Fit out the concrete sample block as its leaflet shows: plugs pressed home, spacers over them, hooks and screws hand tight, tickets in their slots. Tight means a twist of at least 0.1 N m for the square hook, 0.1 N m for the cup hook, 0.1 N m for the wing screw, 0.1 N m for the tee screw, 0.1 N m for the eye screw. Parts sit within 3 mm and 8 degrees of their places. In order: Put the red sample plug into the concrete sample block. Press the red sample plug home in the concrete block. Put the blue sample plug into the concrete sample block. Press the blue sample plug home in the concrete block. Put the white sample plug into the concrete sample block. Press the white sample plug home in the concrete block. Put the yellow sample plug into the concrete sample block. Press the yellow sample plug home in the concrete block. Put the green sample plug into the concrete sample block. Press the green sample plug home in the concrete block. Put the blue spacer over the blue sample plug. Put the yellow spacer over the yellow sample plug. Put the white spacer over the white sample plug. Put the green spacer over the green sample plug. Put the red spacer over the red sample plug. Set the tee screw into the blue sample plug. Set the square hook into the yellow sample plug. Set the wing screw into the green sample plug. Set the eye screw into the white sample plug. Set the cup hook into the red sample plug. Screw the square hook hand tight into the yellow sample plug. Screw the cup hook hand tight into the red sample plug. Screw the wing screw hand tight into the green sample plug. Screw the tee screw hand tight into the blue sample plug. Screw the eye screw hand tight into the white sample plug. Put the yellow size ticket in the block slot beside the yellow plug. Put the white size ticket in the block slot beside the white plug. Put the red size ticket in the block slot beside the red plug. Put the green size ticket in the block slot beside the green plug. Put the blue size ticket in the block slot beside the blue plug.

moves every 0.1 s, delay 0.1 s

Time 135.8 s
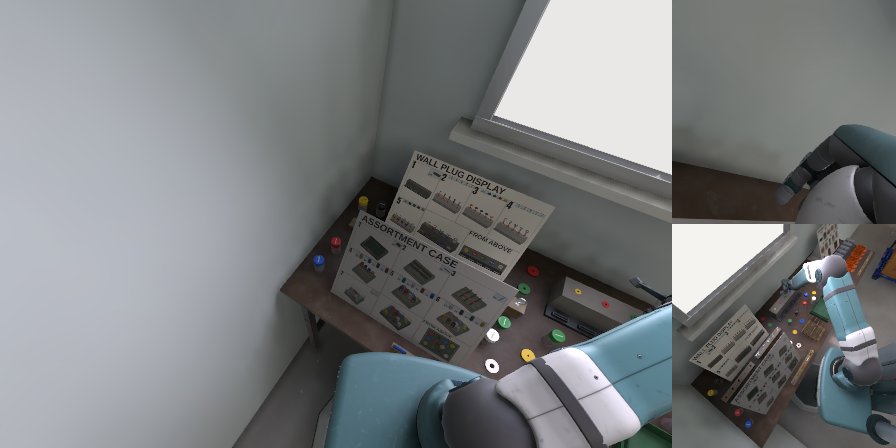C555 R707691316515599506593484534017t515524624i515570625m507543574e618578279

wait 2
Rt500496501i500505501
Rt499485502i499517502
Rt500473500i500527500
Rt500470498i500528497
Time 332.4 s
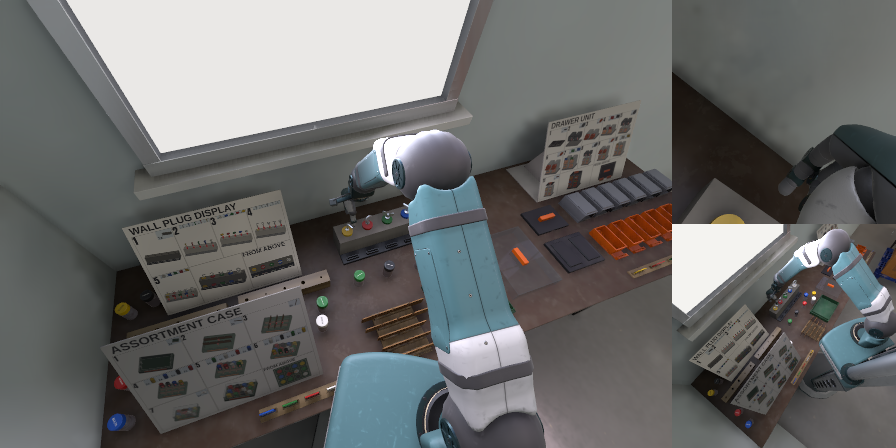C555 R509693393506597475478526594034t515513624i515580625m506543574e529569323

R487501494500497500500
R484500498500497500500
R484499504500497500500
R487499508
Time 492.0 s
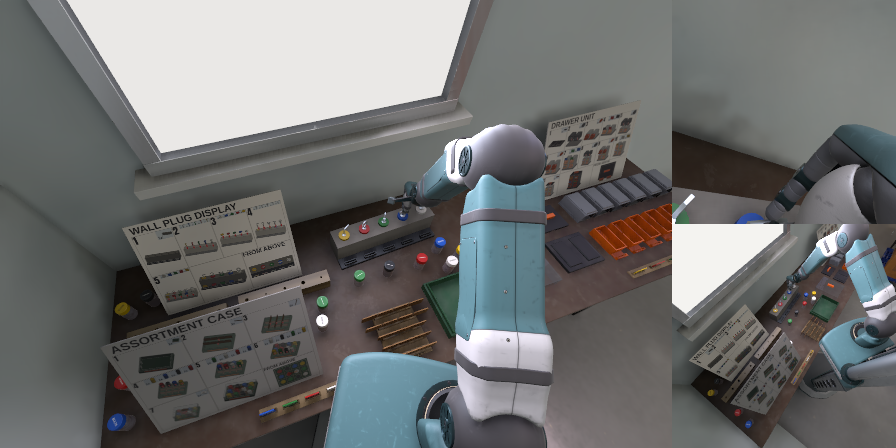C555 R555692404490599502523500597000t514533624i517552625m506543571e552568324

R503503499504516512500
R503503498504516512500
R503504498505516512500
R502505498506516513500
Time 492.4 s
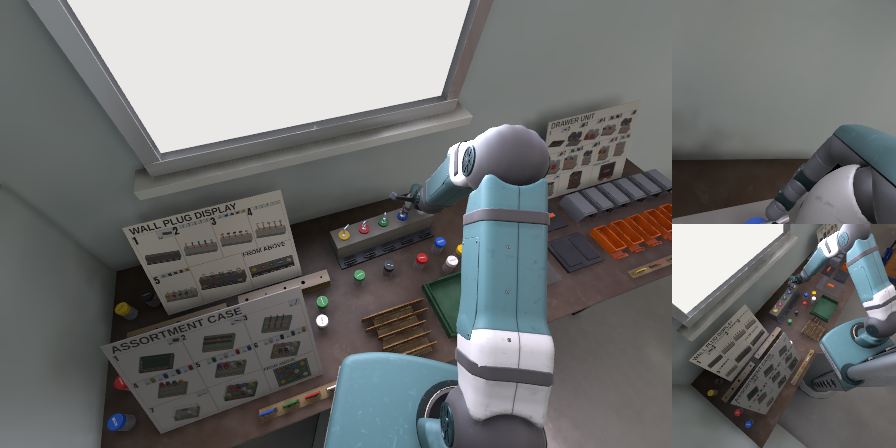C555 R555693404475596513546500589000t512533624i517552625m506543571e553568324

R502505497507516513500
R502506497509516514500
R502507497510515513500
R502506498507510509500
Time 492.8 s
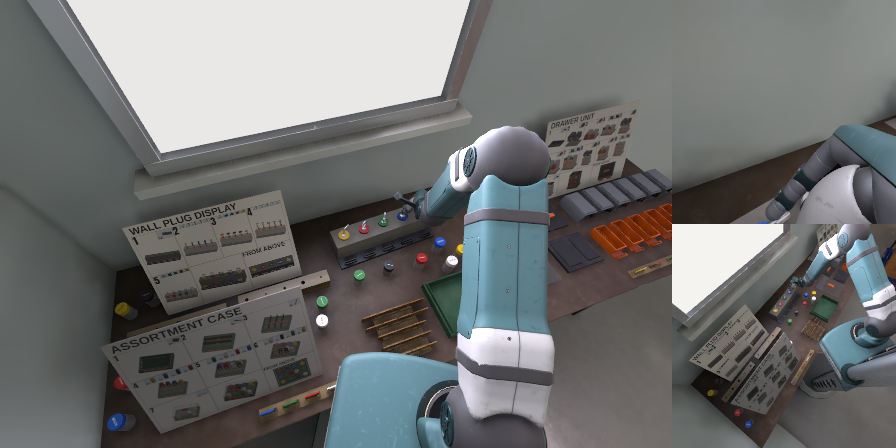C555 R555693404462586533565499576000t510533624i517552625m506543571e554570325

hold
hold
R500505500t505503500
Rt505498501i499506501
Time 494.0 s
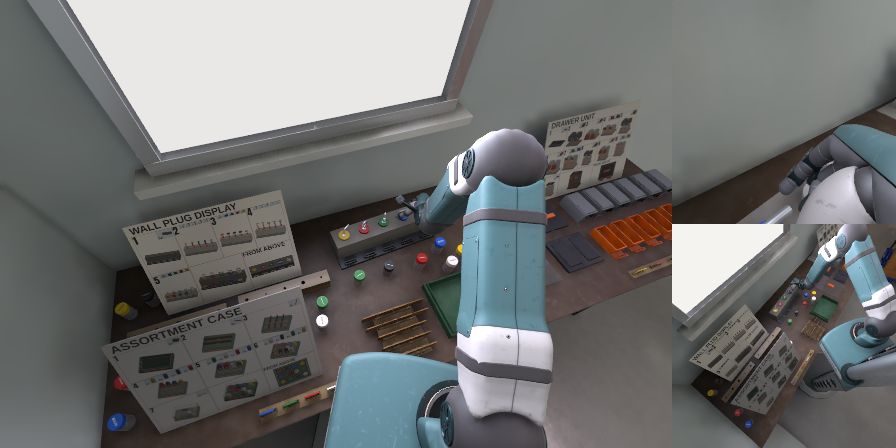C555 R555694403461585536568500574035t515512624i515581626m506543574e554571325

R501483499499499499500
R506480503494494494500
R512481508488489489500
R515484510485485486500
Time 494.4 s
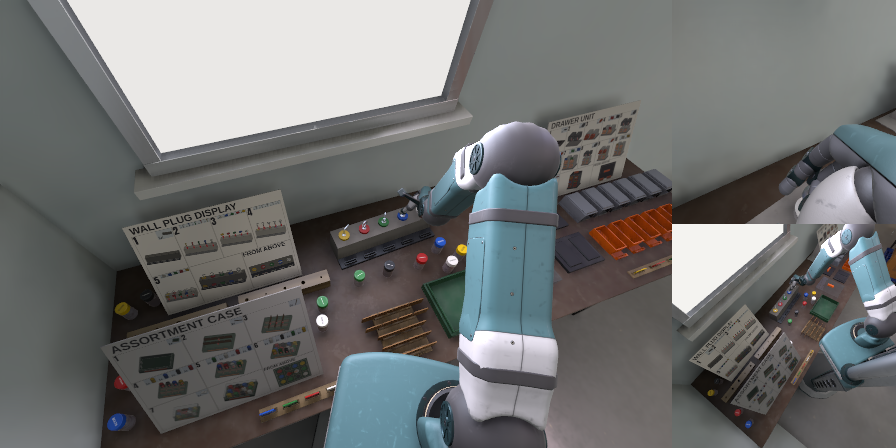C555 R558686404466591525561501579034t515513625i515580625m506543574e555564321

R517487510484483486500
R517490510484481487500
R516494510484480488500
R516497509484481490500
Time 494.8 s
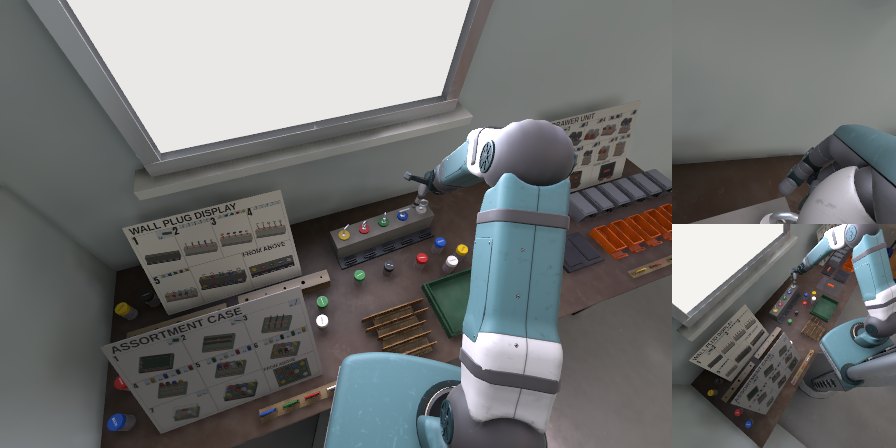C555 R566682407482598495538512592034t515513625i515580625m506543574e557565321

R516499507486482492500
R513500505490486494500
R509500503493490497500
R504499501496495498500
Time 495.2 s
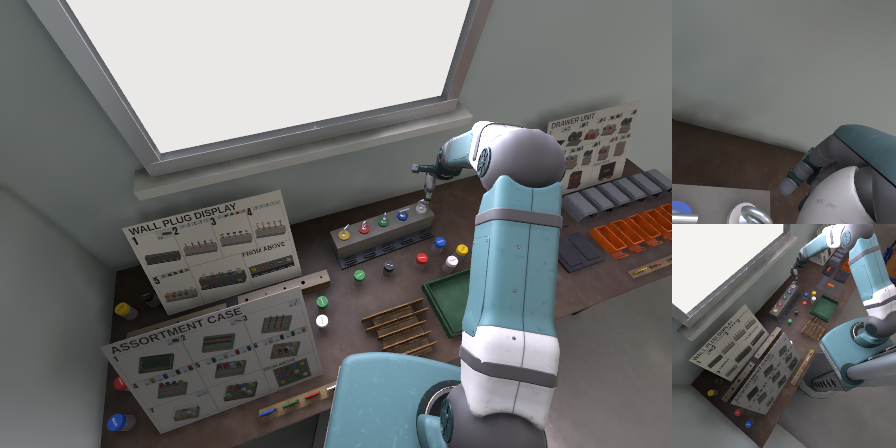C555 R572682409494597475519525595034t515513625i515580625m506543574e559571324

hold
hold
hold
R500506506
R500513511500500500500
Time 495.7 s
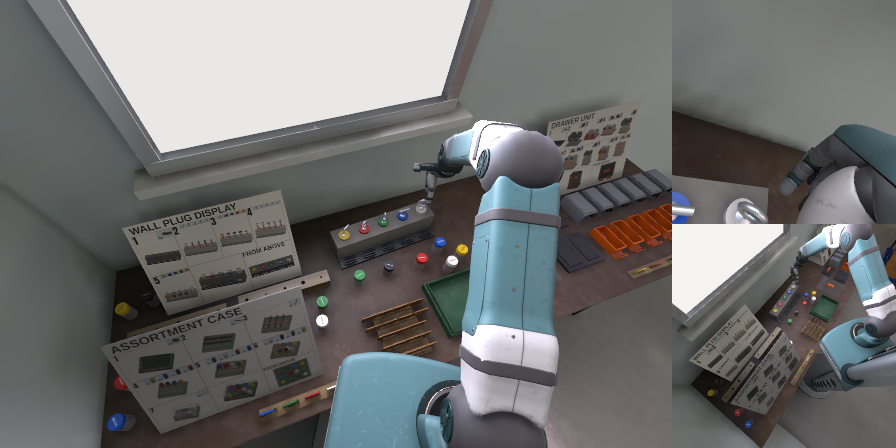C555 R572682409495597475518526595034t515513625i515580625m506543574e560572325

R500521512
R500525510
R500527507
R501526504
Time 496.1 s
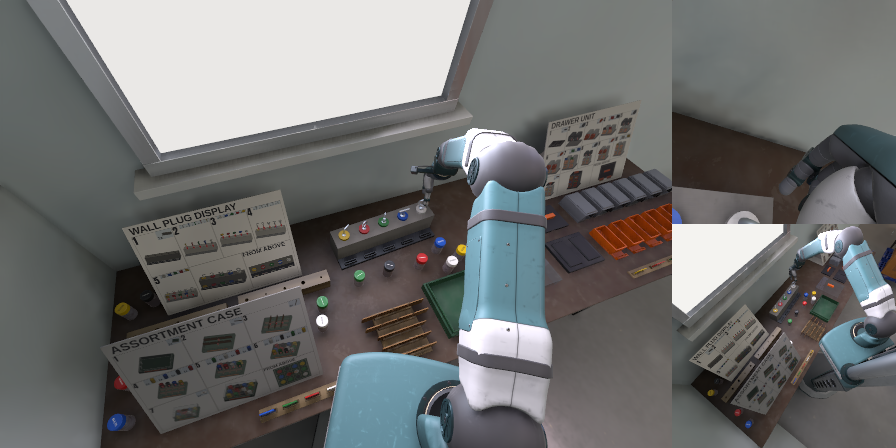C555 R572691414495596474518527595034t515513625i515580625m506543574e560582330

R501524502
R501520501
R501513500
R500508500t500503500
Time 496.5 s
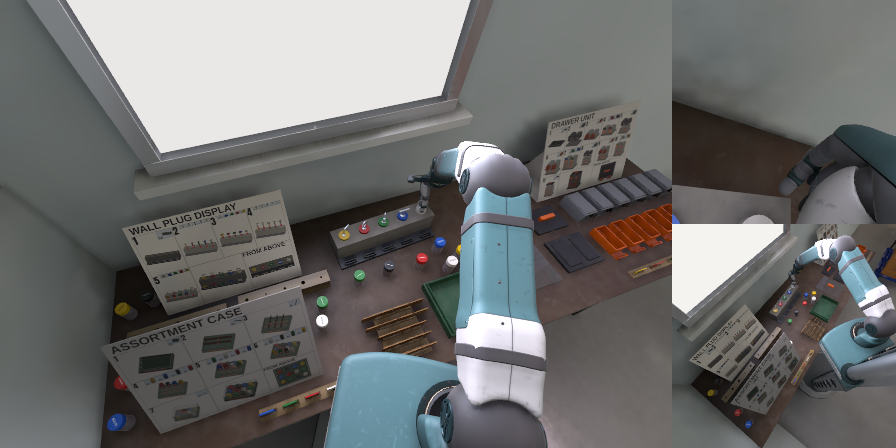C555 R572701415495596474518527595036t515511625i515580625m506543574e561588332

R500505500t500504500
R500505500t500505500
Rt500506500
Rt500507500
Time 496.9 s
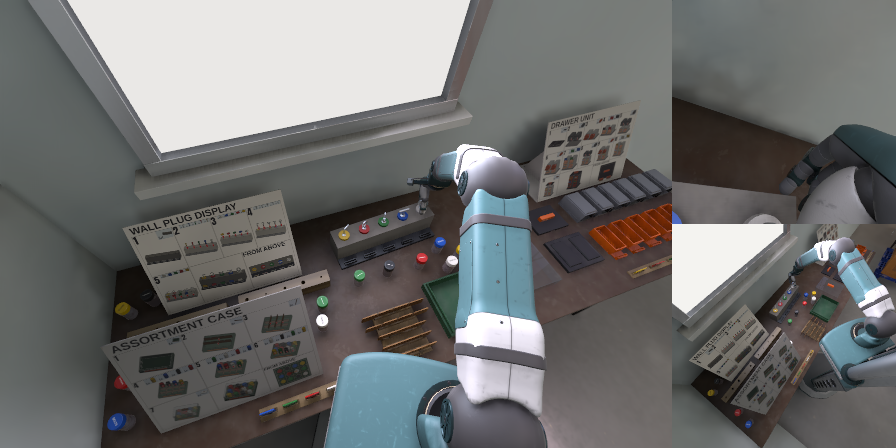C555 R572702415495597474518526595038t515509624i515580625m506543574e561589333

R500504500t501508500
Rt501509500
R500503500
R500498500t501510500
R499491499
R498484501501499500500t501509499
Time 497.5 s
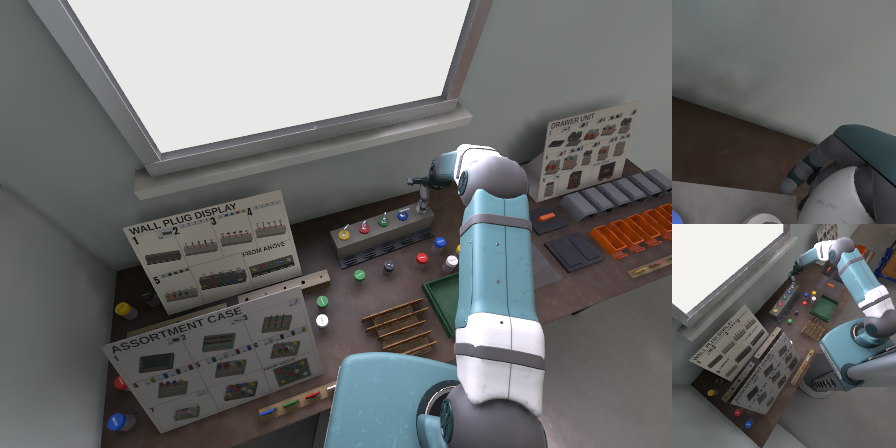C555 R572701414495596474518527595035t515512625i515581625m506543574e560587332

R497481503
R496487503500499500500
R494495505500499500500t500501500
R493499509500498500500t500499500
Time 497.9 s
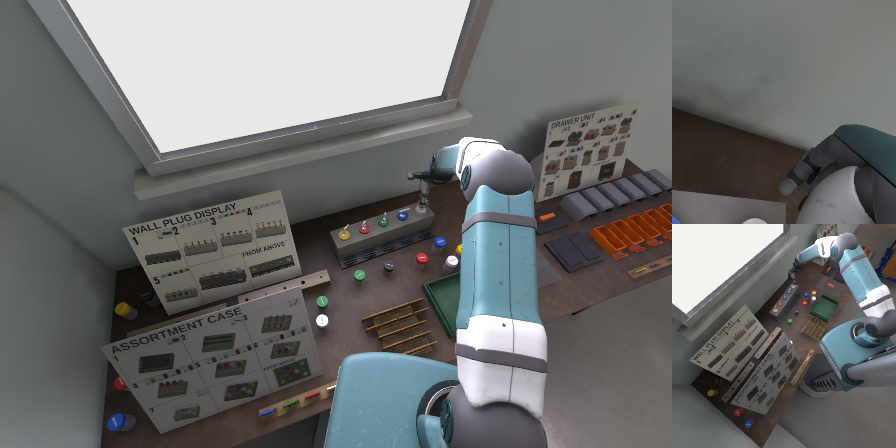C555 R571695415496597475517526595028t515519624i515581625m506543574e559584331

R494500511t500498501
R499499514
R504500514t501500500
R509501511500501500500t500499500
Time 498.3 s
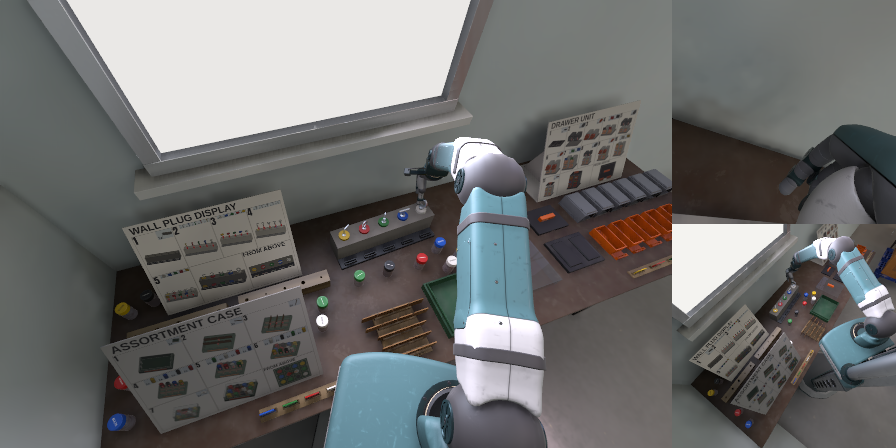C555 R570695420496597475515526595032t515515625i515581625m506543574e559589333

R512501506500502500500
R514500501500502500500
R514500497500502500500t499499500
R511499493500502500500
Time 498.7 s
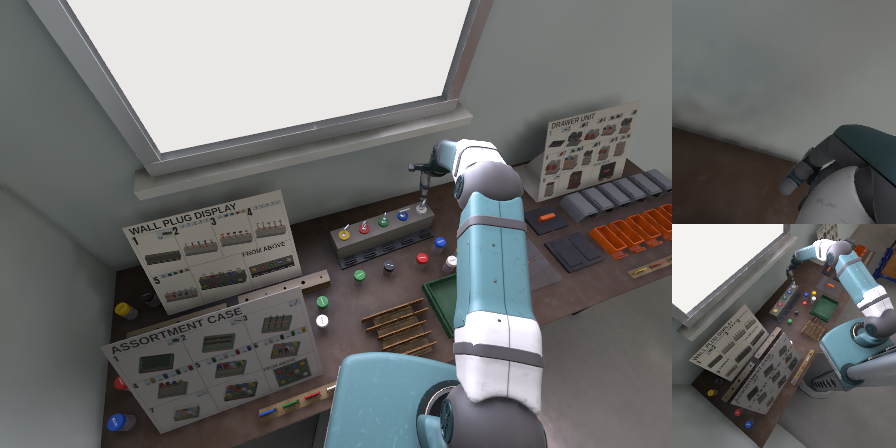C555 R575695422495597474518526595033t516514625i515581625m506543574e561592333

R507499489500502500500
R502500486
R498501486
R493502488500499500500
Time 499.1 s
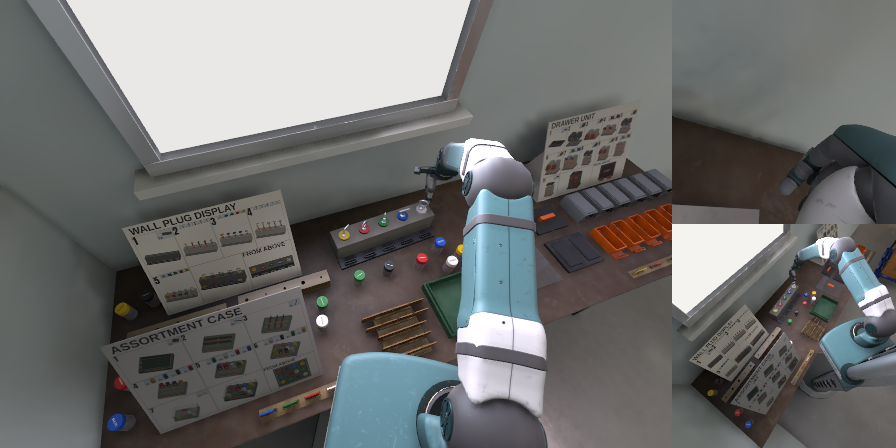C555 R577695418495597475520526595032t515515625i515581625m506543574e562587331

R489502492
R487501497500498500500t500497500
R487500501500497500500t501497500
R488500505t502498500
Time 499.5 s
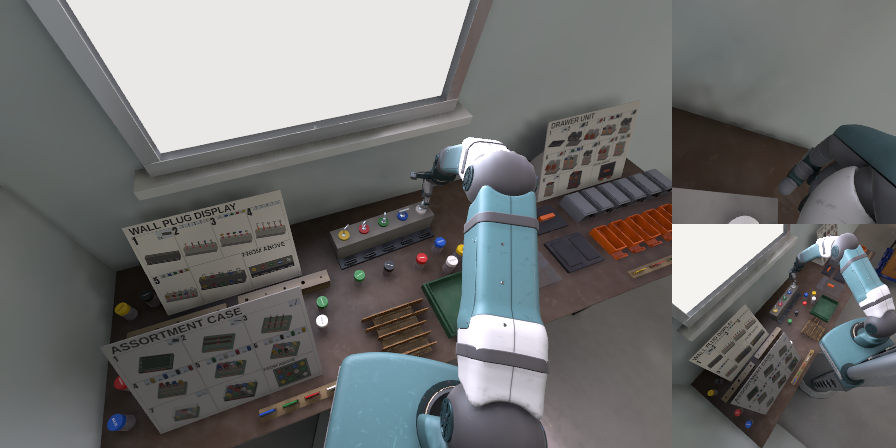C555 R572696415495597475518526595034t513513624i515581625m506543574e560585331

R490500509500498500500
R495500512t503501500
R500500513
R505500512500501500500t502503500
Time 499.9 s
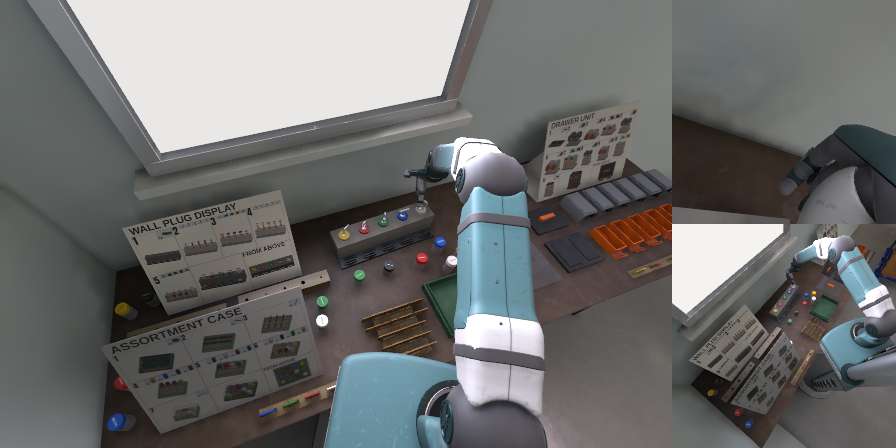C555 R569696419496597475515526595036t515511624i515581625m506543574e559589332

R510500509500502500500t500502500
R513500505500502500500t499503500
R514500500500502500500t498503500
R514500495500502500500t497503500
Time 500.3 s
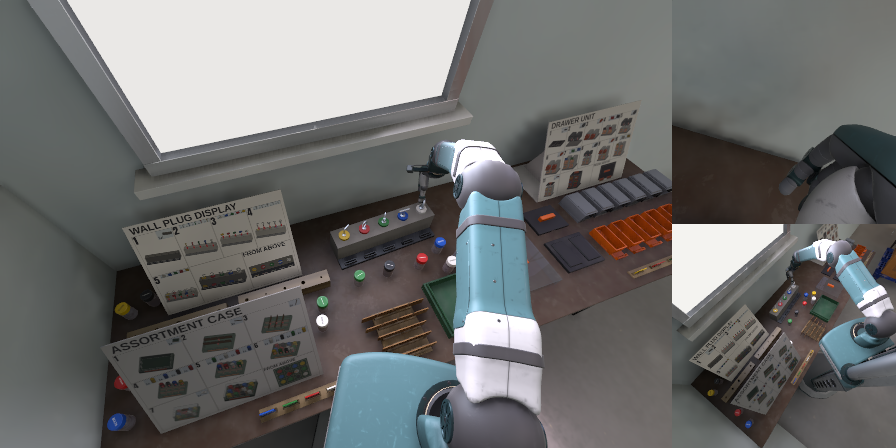C555 R573696422495597475518526595034t517513624i515581625m506543574e561592333

R512500492500502500500t498501500
R507501489t497500500
R502501487
R497500487t499498500
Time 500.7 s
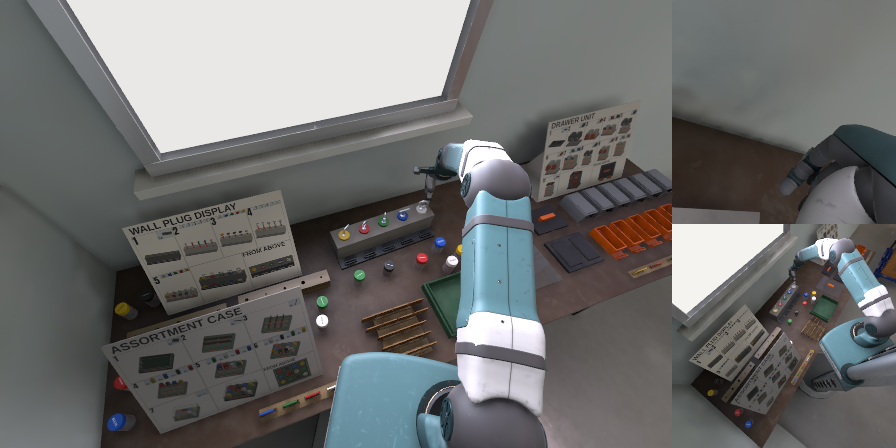C555 R577696418495597475520526595032t515515624i515581625m506543574e562588331

R492500489t500498500
R489500494500499500500
R487500498500498500500
R486500502500497500500t501499500
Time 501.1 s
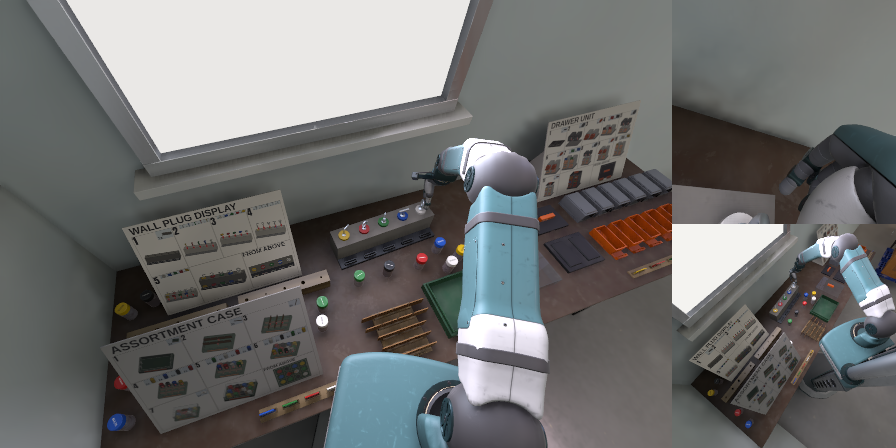C555 R574696415495597475519526595033t513514624i515581625m506543574e561585331

R487500506500497500500
R491500510t503500500
R495500512
R501501513t503502500
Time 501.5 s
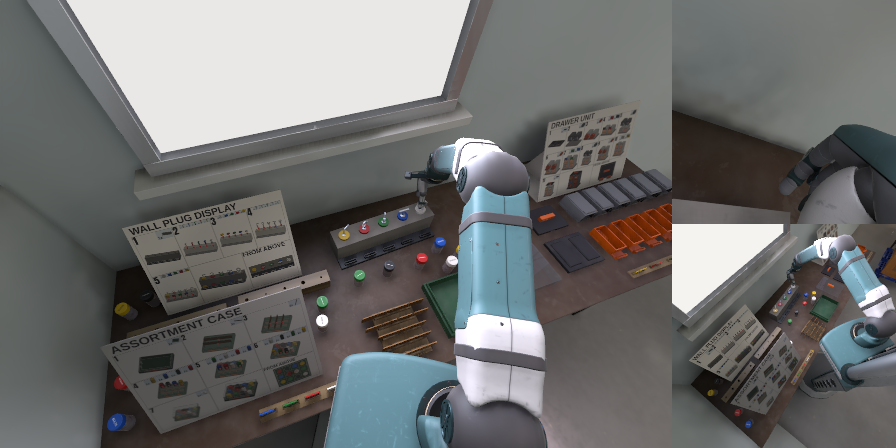C555 R569696418496597475516526595036t515511624i515581625m506543574e559588332

R506501512
R511501508500501500500t500502500
R513500505500502500500t499501500
R514500500500502500500
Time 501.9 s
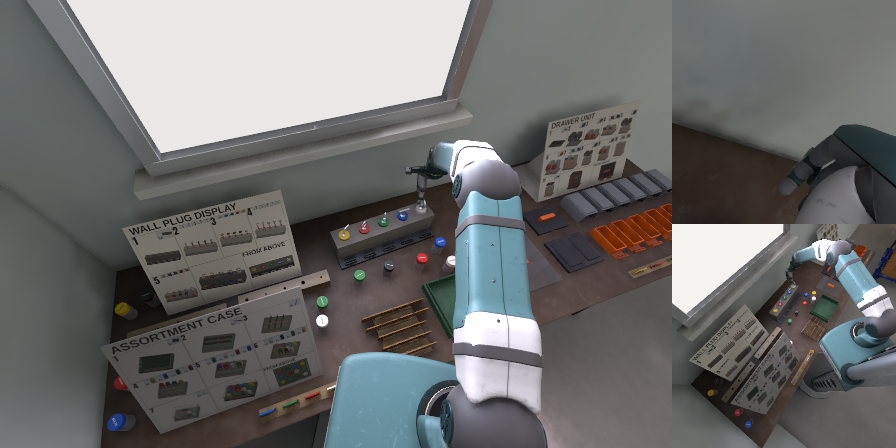C555 R572697422496597474517526595034t517513624i515581625m506543574e560593333

R513500496500502500500t497501500
R510500492500502500500t498500500
R505501488t499500500
R501501487
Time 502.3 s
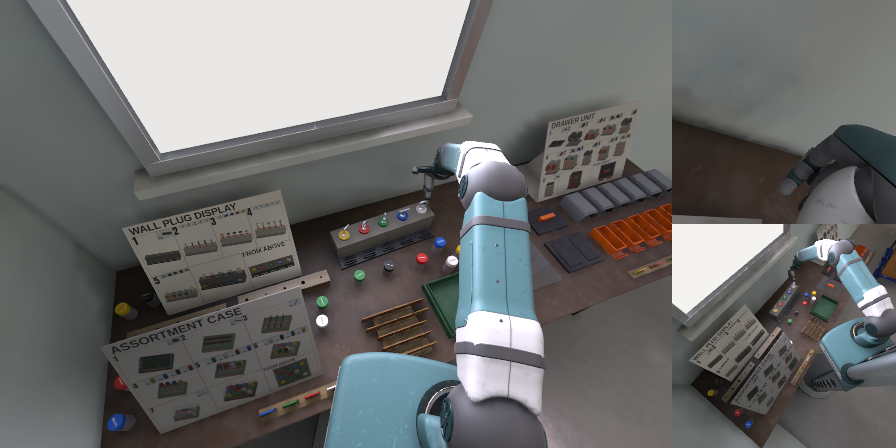C555 R577697420495597474520526595033t515514624i515581625m506543574e562590332

R497500487
R492501489
R489500493500499500500
R487501497500498500500t501498500
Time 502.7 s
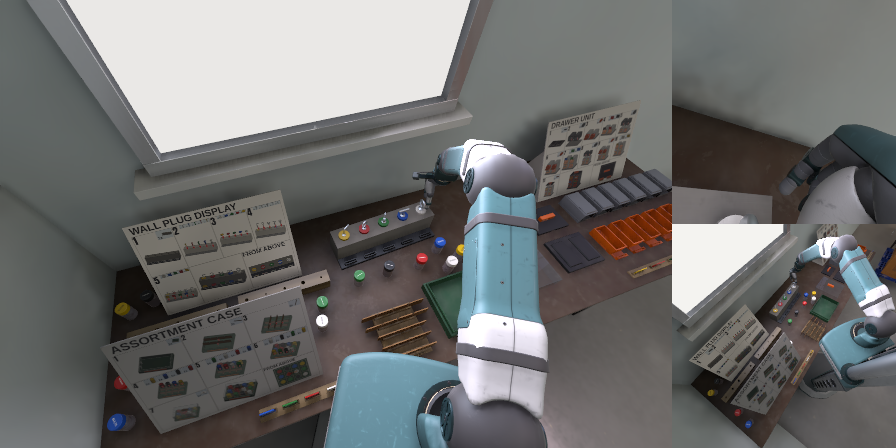C555 R575697415495597475519526595032t514515624i515581625m506543574e561585331

R487500501500497500500t502498500
R489500507t503498500
R491501512500499500500
R496501514500499500500t503500500
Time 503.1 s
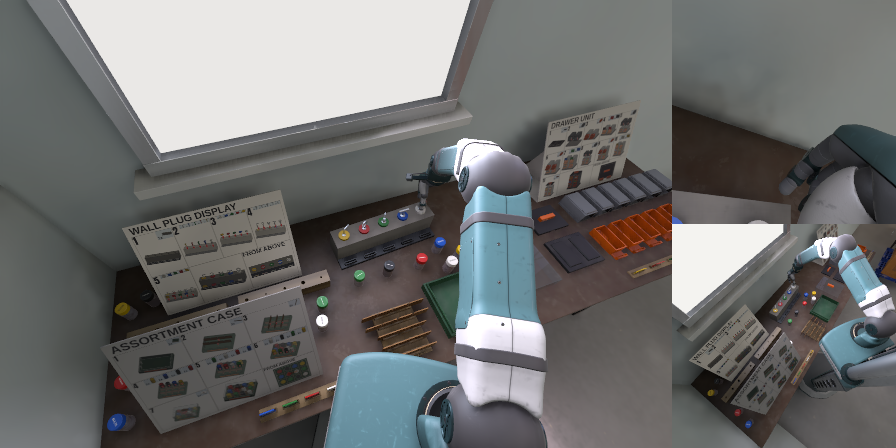C555 R570697416496597474516526595036t514511624i515581625m506543574e559587332

R501500514
R507500511500501500500t501503500
R511500508
R510500505500501500500t499502500
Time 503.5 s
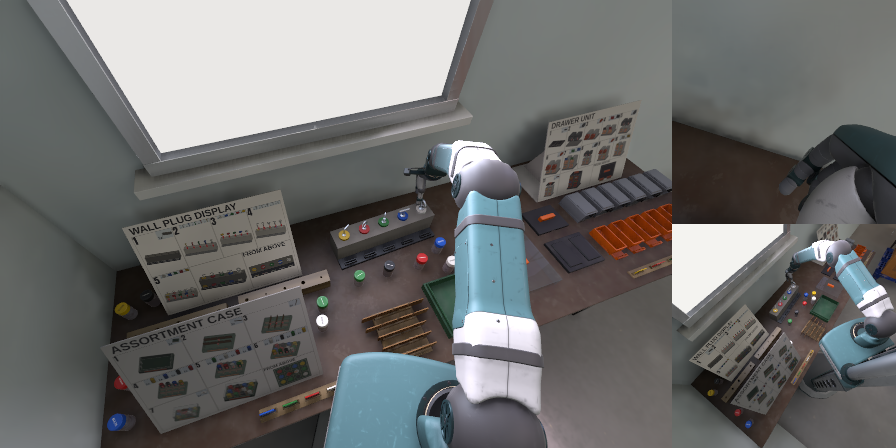C555 R571697422496597474516526595036t517511624i515581625m506543574e560593333

R507500502500501500500
R505500500t497501500
R504499499501501500500
hold
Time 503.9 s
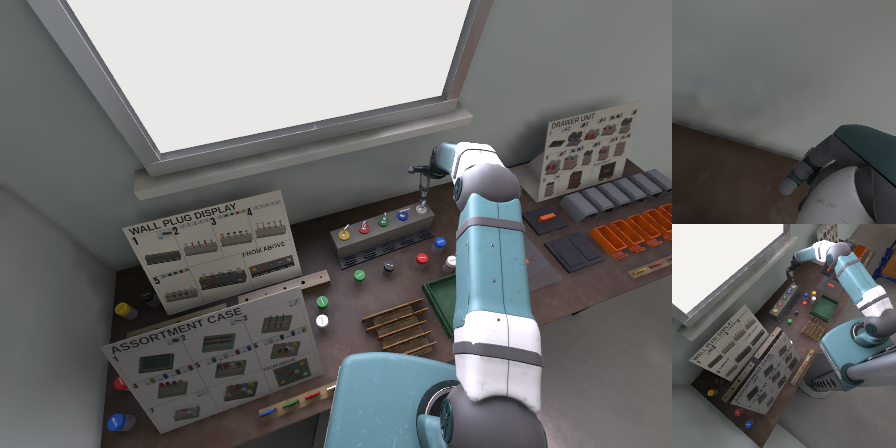C555 R574697422496597474517526595034t516513624i515581625m506543574e561593333

R501500500500500500500
hold
hold
R497501500
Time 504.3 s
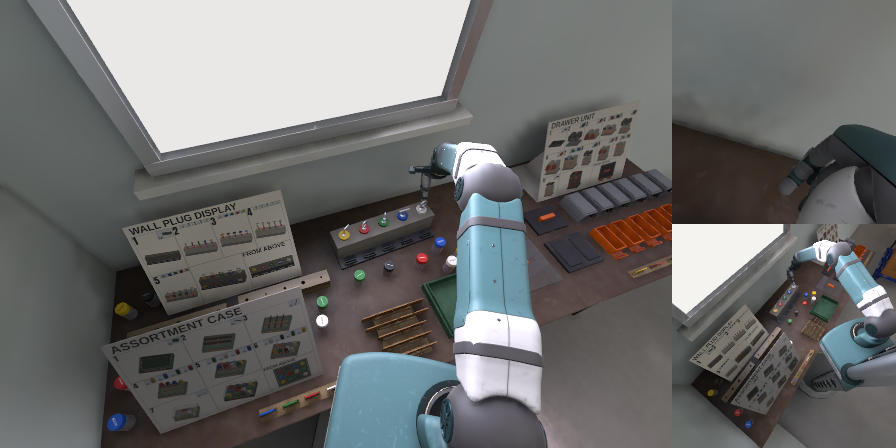C555 R574697422495597475518526595033t515514624i515581625m506543574e561593333

R494503500500499500500
R491505499500498500500
R491506497
R495507496t501500500
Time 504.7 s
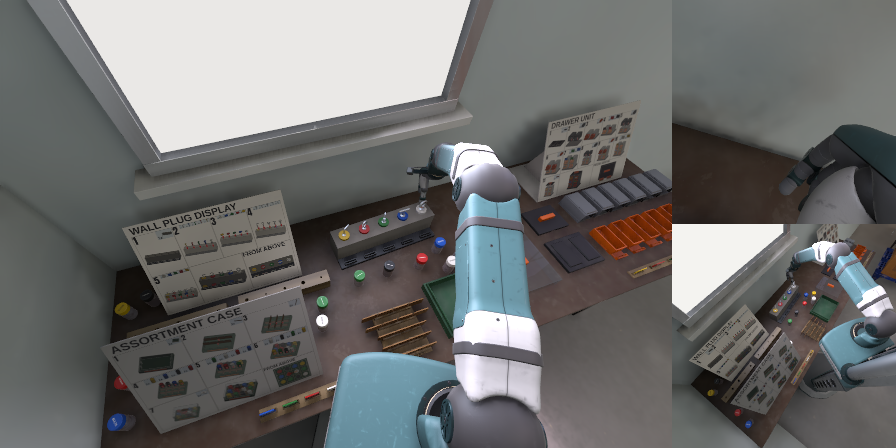C555 R571699422496597474516526595033t515514624i515581625m506543574e559594334

R498507497
R500506498
R500506499t499498500
R500506499
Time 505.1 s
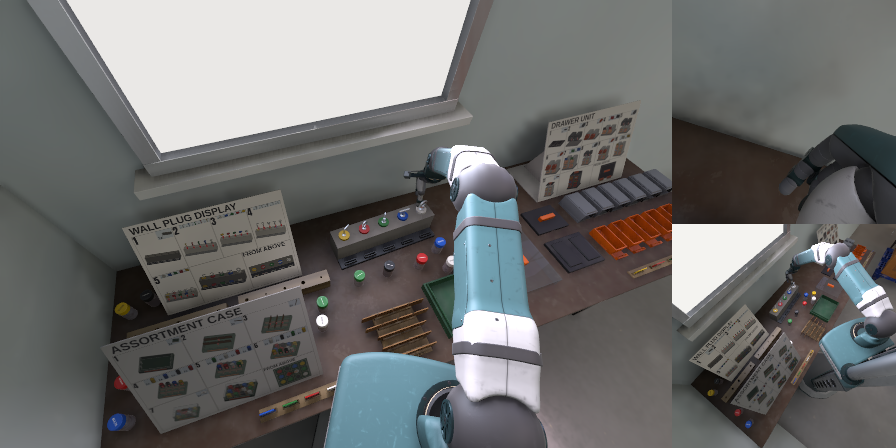C555 R571701421496597475516526595033t516514624i515581625m506543574e559595334

R500507498
R500507498
R499506498
R499503498t498499501
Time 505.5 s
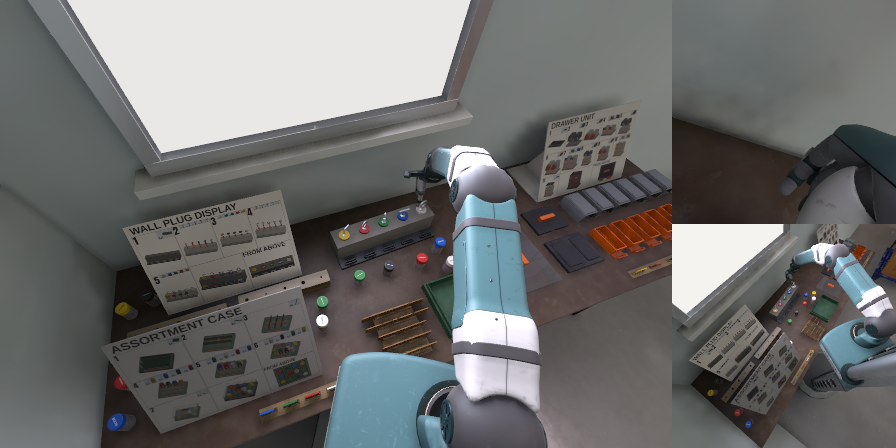C555 R571701422496596474516526595033t516514624i515581625m506543574e560595334

R499498498
R499490499
R499480500501499500500t498497500
R499474499502497498500t499497500
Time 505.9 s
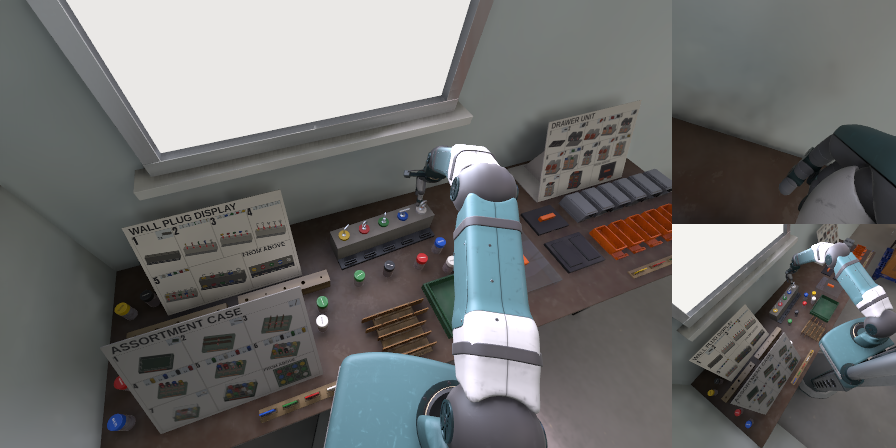C555 R570698421496597474516526595033t515514625i515581625m506543574e559591333

R499474495504494497500t501500500
R500480487508489494500
R502487480512485490500
R504492476513483488500
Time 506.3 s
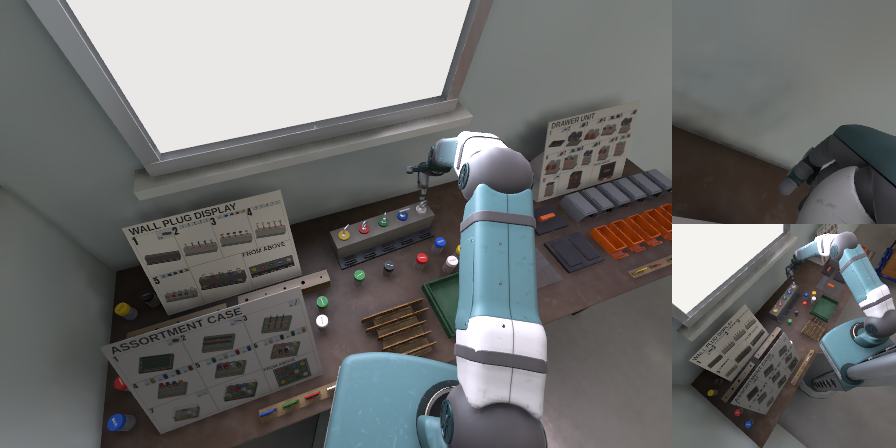C555 R571689418506598484505516599034t515513625i515581625m506543574e558576328

R503494476511484488500
R502496480508488490500
R501497486506492493500
R501499493503496496500
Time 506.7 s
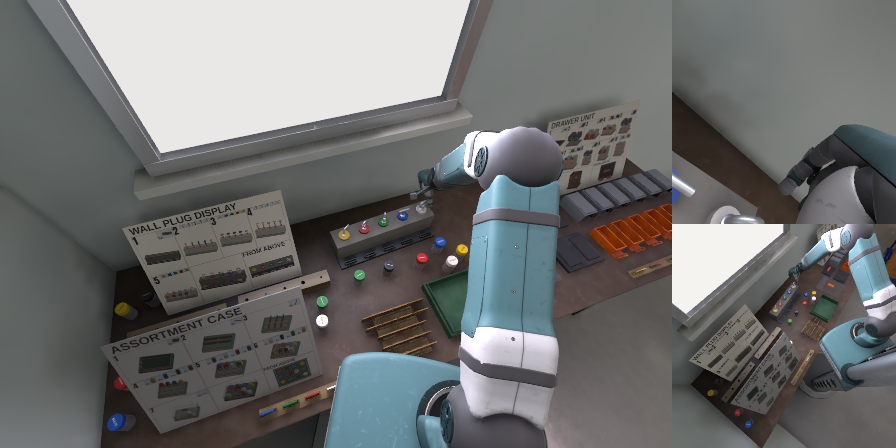C555 R572686409524597502486501599034t515513625i515581625m506543574e558567323

hold
hold
hold
R502501503497505504500
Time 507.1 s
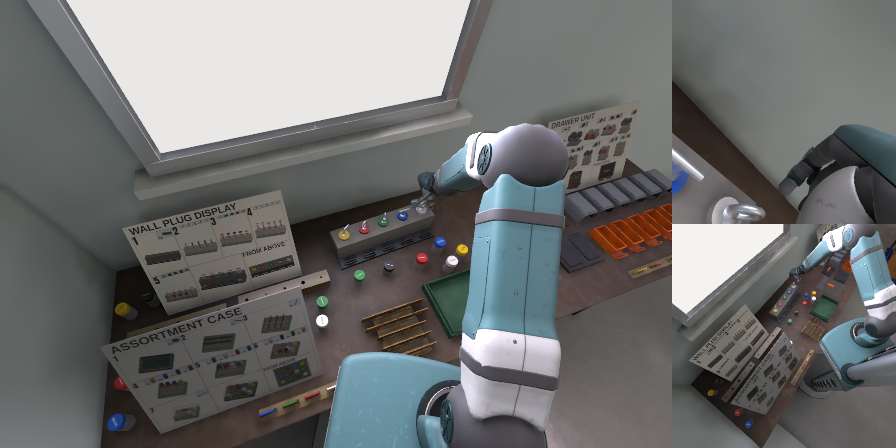C555 R572686408526597504484500599034t515513625i515581625m506543574e558567322

R504502507494510508500
R507504511490514511500
R508505513488517512500
R508506512488518512500
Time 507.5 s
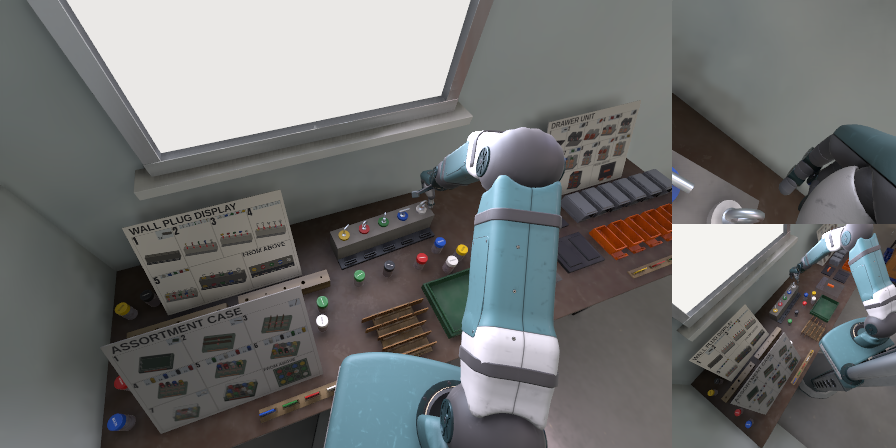C555 R574687411513599490500510599034t515513625i515581625m506543574e560573326

R507508510489518511500
R503516507492513507500
R500525504496506503500
R500526502499502501500
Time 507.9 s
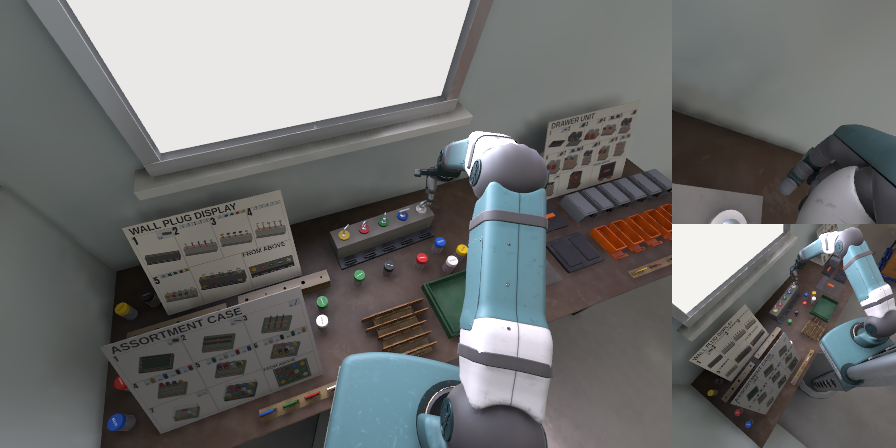C555 R575693414495597475519525595034t515513625i515581625m506543574e562584330

R500522501
R500515500
R500508500
R500505500
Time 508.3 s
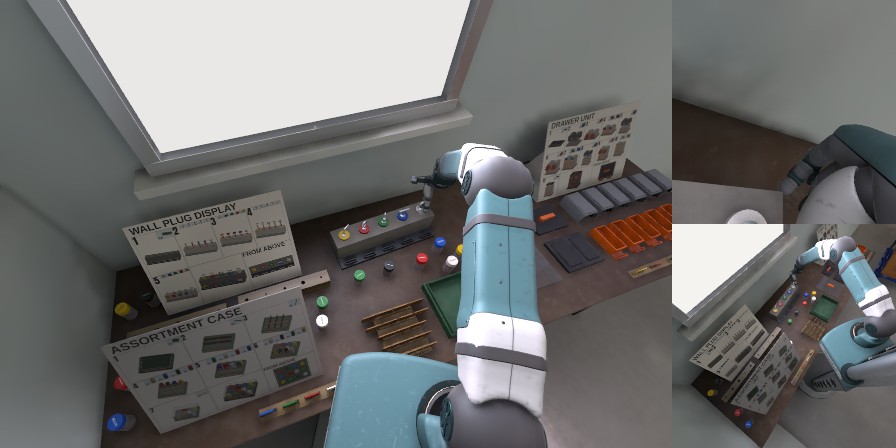C555 R575701415495597475520526595035t515512625i515581625m506543574e562589332

R500505500t501502499
Ri500499500
Rt501504500
R500503500t501504500
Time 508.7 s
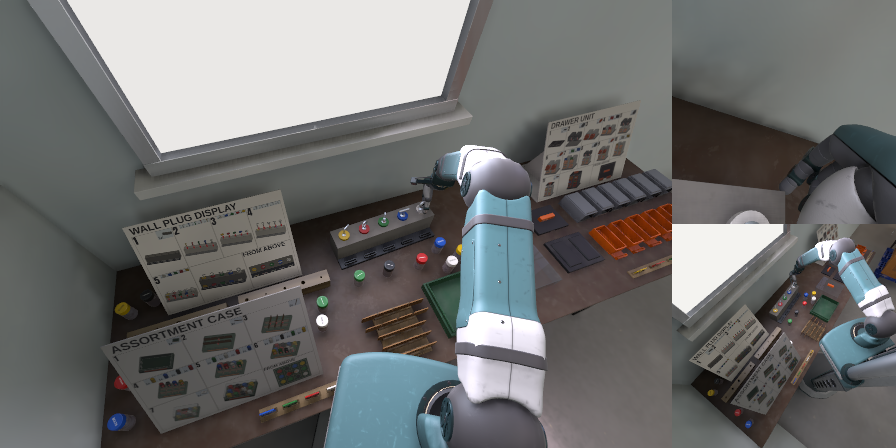C555 R575702415495597474520526594036t514511624i515581625m506543574e562590332

Rt501505500
R500502500
R500497500t502506500
R500491500i501499500
R499486499i501498500
R497485499
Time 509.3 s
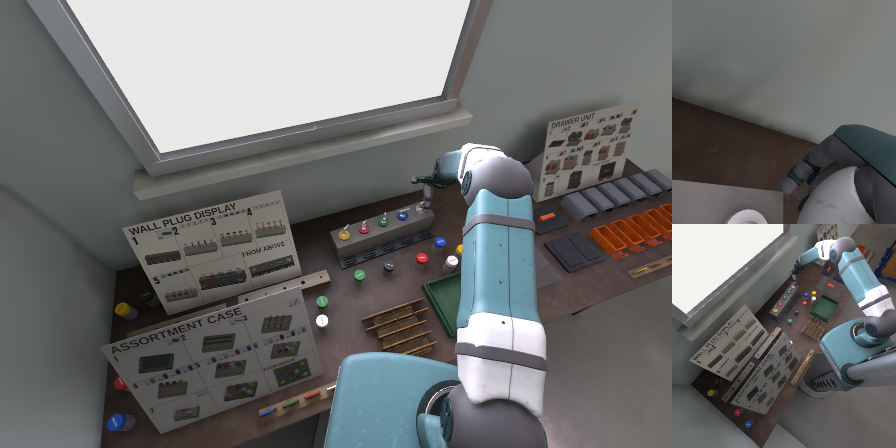C555 R575699415495597475520526595032t516515624i515581625m506543574e562587331

R495490499500499500500t500498500i499500500
R492497499t499497500i499501500
R489499502500498500500
R488500506500497500500
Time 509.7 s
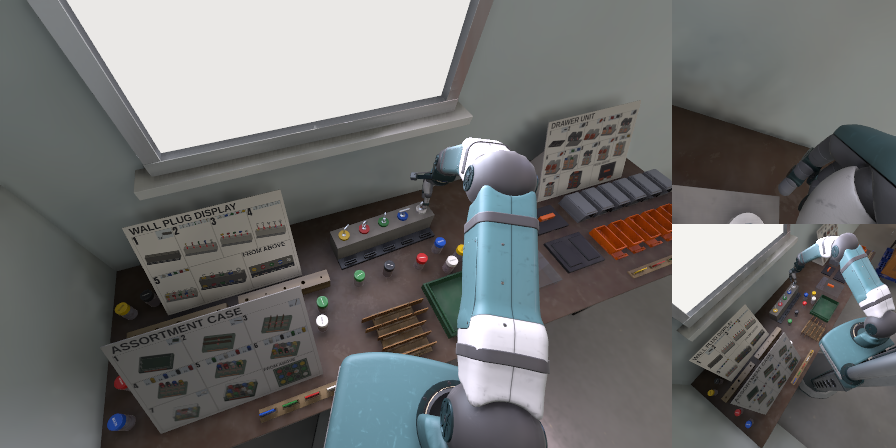C555 R572696414495597475518526595033t515514624i515580625m506543574e560584331

R490500510
R493500512500499500500
R498500513t502502501
R503500512
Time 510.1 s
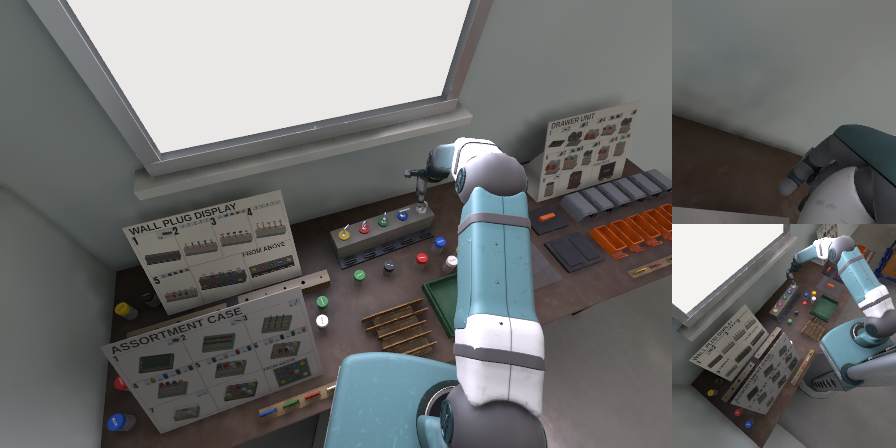C555 R569696419496597475516526595035t515511624i515580625m506543574e559589332

R509500510500501500500
R512500507500502500500t499503500
R513500503500502500500
R513501498500502500500
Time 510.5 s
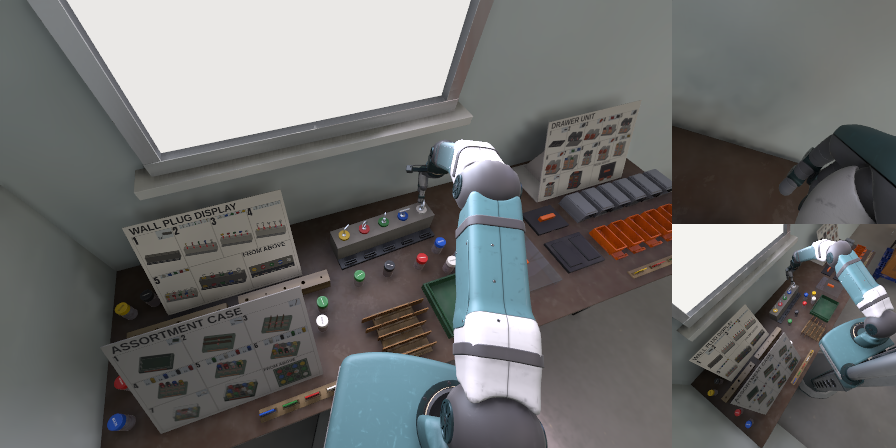C555 R573696423495597474517526595033t517514625i515580625m506543574e561593333

R511501494500502500500
R509500491t497500499
R505501489500501500500
R501501488t498498499
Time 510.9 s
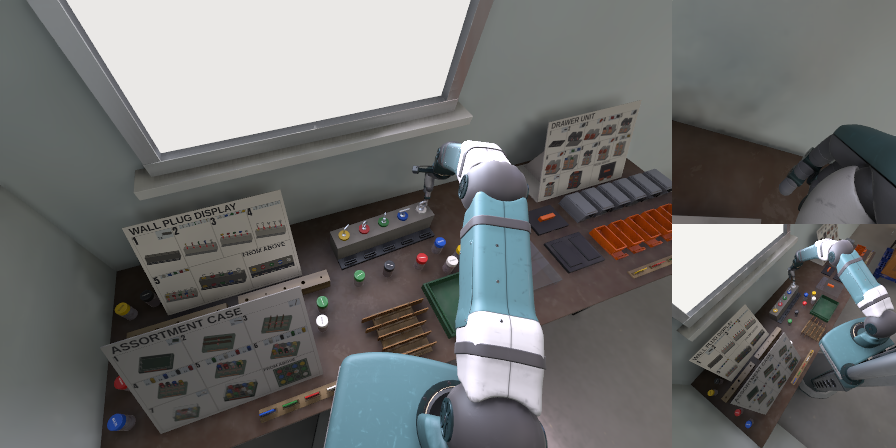C555 R577696420495597474520526594031t515516624i515580625m506543574e562590332

R496500488t499497500
R492500490500499500500t499496500
R489500493500498500500t500495501
R488501497500498500500t501496501
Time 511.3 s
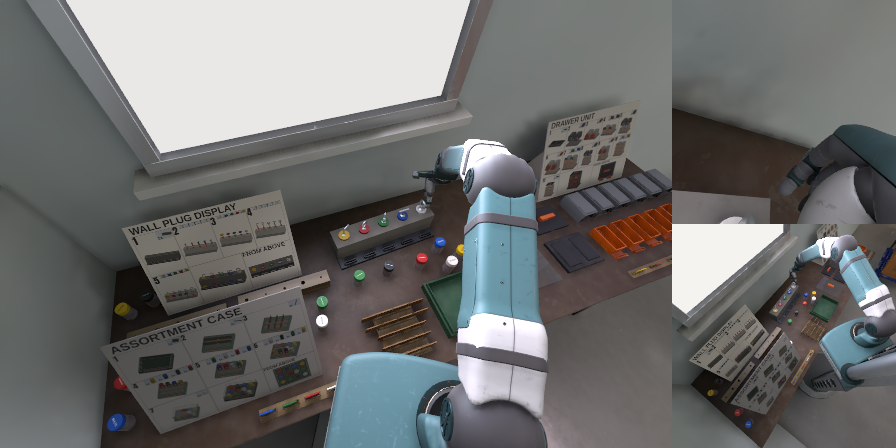C555 R575696415495597475519526595032t512515624i515580625m506543574e561585331

R487500501500498500500t503497501
R488500505500498500500t504499500
R491500509500498500500t504501500
R495500512t505503500
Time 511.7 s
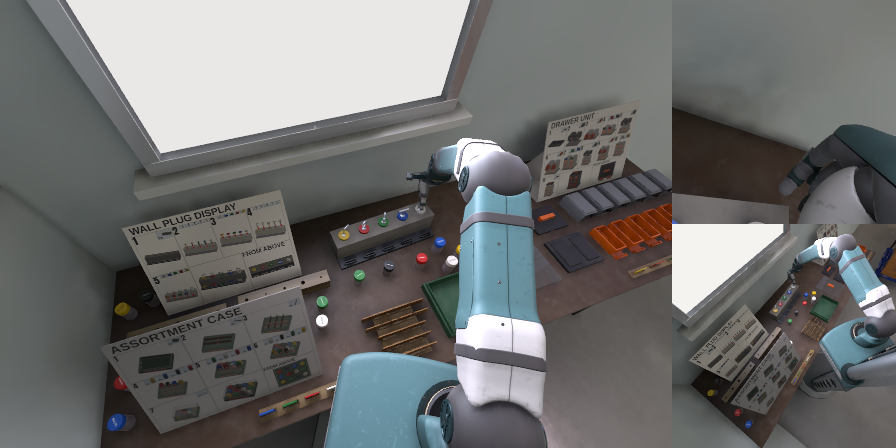C555 R570697416496597474516526595038t511508624i515580625m506543574e559587332

R500500515t507506500
R503499515t509511500
R505499512t510515501
R506498510t509517500
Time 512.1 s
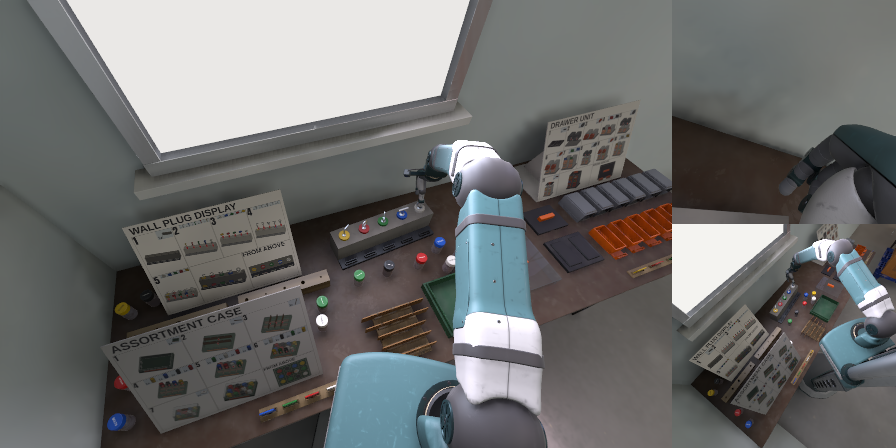C555 R570697421496597474515526595045t512502624i515580625m506543574e559591334

R505499507500502500500t507520500
R504499505t506521500
R500500503t506522499
R497503501500500500500t505522499
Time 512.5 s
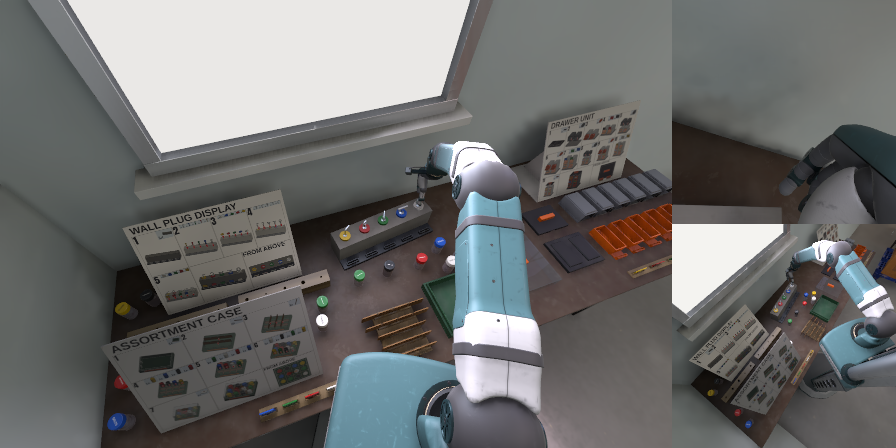C555 R571697422496597474516526595040t516507624i515580625m506543574e559592334

R495505497t505521498
R494507495500500500500
R497508496500500500500
R500510498t508510499
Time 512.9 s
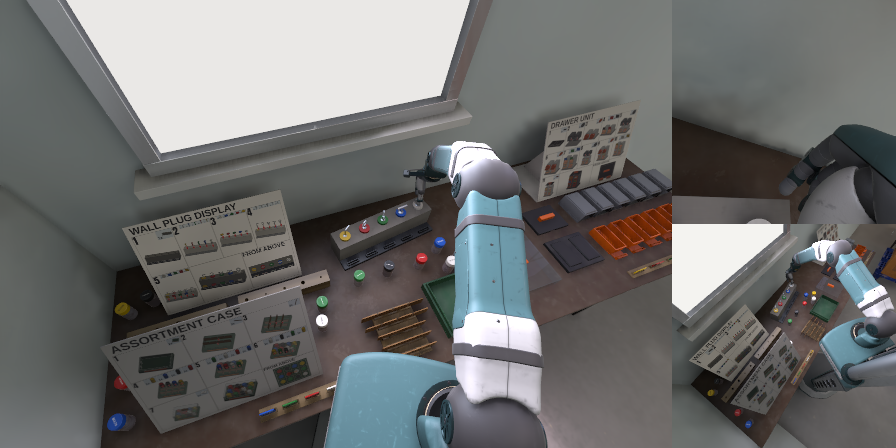C555 R569699420496597474515526595028t513519623i515580625m506543574e558591333

R501509501t508508500
R501507502t507507500
R501506501t505506500
R500508501t504505500
